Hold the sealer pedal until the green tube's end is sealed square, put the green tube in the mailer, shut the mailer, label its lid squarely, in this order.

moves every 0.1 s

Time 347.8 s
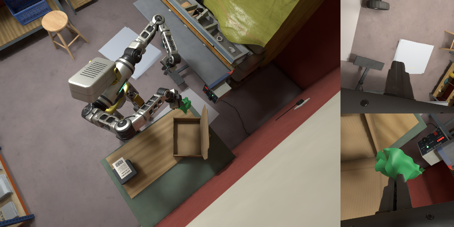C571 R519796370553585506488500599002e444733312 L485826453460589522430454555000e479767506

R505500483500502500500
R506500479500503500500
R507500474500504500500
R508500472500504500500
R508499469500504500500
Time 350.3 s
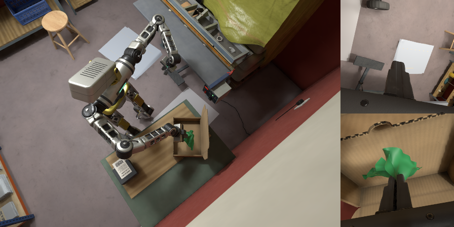C571 R526833325553585499502500600002e440758293 L485826453460589522430454555000e479767506

R501519509
R501513507
R500510505
R500505502
hold
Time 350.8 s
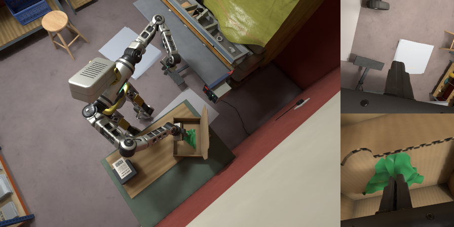C571 R527840329553585499502500600002e443761295 L485826453459589522430454555000e479767506

hold
hold
R500493501500500500533
R500486501500500500540
R499477499500500499500
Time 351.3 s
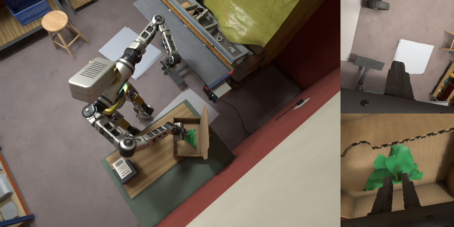C571 R527838329553585499502500600017e442759295 L485826453459589522430454555000e479767506

R498471498500500497514
R497465497500500496500
R496463498500500496503e487478493
R495461497500500495500
R494460494499500494505
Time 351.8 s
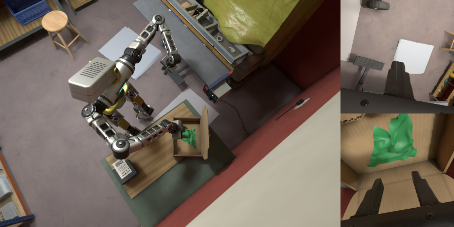C571 R525819328559580499502500600049e436749291 L485826453460589522430454555000e479767506

R493461491500500492500
R491462488500500490504e474485486
R489463485500499489500
R488463484500499489504
R488464483500499488500
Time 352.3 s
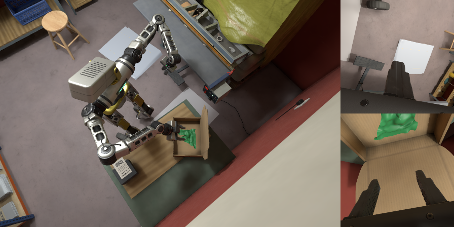C571 R520798321573568499501500600062e421743283 L485826453459589522430454555000e479767506

R489464483500500488505e467497486
R490463483500500488500
R490463482500499488504
R490464481500499488500e468502490
R489465481500499488504
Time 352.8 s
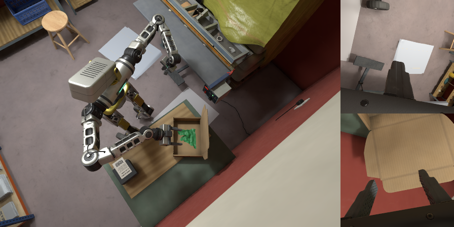C571 R514778311586550500500500600071e403743277 L485826453459589522430454555000e479767506

R489464484500499488500
R489464485500499488503
R490468487500500489500e477503496
R491473490500500491500
R494480493500500493500
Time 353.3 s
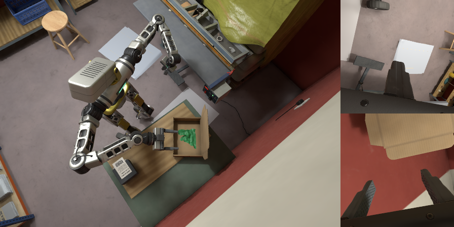C571 R508760304595532501499501600078e390745274 L485826453460589522430455555000e479767506

R496487494501499496500
R498494496500500498500
R500498498500500499505
hold
R500500500
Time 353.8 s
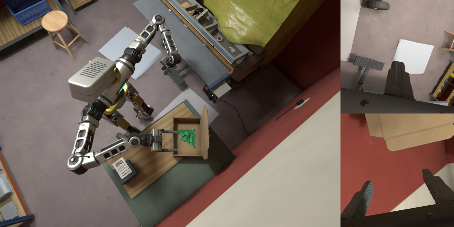C571 R507757302596527502498500600083e388746273 L485826453459589522430454555000e479767506

R500500500500500500497
hold
R500500500
hold
hold
L503495495499498499500
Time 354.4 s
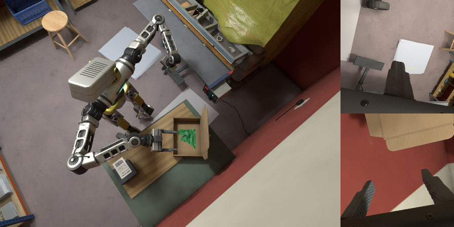C571 R507757302596527502498500600080e388746273 L485826452460589522430455555000e479767506

L508490490497495497514
L514485484496492496508
L518480478495490495510
L521477475493489494500
L522476474493488493504
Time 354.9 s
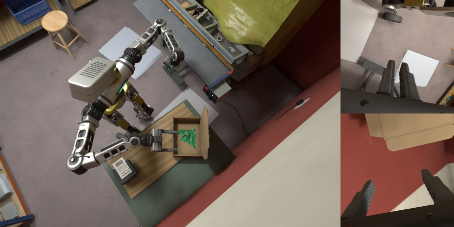C571 R507757302596527502498500600080e388746273 L494815442466594506417467546014e482773504

L523474474493487493500
L523473473493486493504e517509486
L524473473492487493500e517500486
L525473472492487492504e517498485
L526474472492487493500e517496484
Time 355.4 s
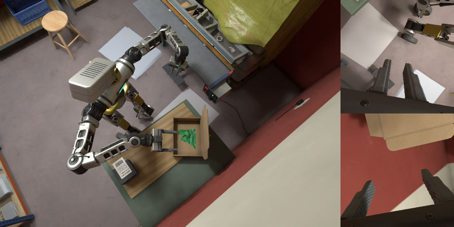C571 R507757302596527502498500600080e388746274 L507801427479597486405484527022e492778496

L526475473493487493505e515493486
L526475474493487493500
L525474473493487493504e515491484
L525475470493489493500e516487481
L525477467495491494503e518488477
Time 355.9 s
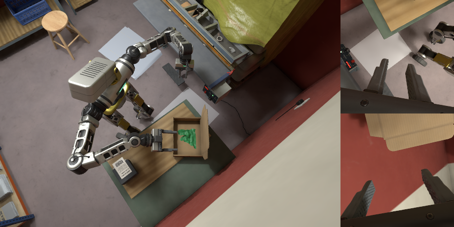C571 R507757302596527502498500600080e388746273 L519789414495596473400496508031e500774486

L522483463497494497500e520488471
L519488460498497498503
L518491459e518487466
L517493460
L515494461
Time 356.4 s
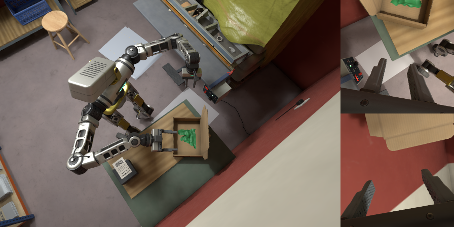C571 R507757302596527502498500600080e388746273 L531781391499595469400500502037e510767468

L514496461500500500505
L515495461
L517496463500500500503
L523498465
L528502469499500499500
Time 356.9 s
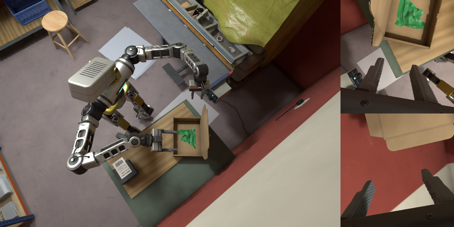C571 R507757302596527502498500600080e388746273 L541779371499595470400499502045e514763446

L529505479
L527507490
L521507497
L514505500
L508503501
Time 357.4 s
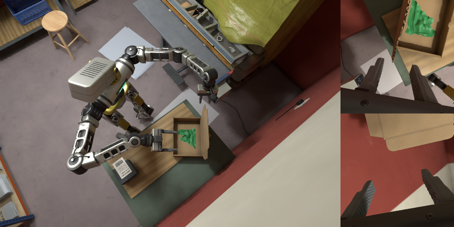C571 R507757302596527502498500600080e388746273 L551782367499595469400500502045e514761437

hold
hold
hold
L502510496500500500497
L504519492
L503523491500500500497
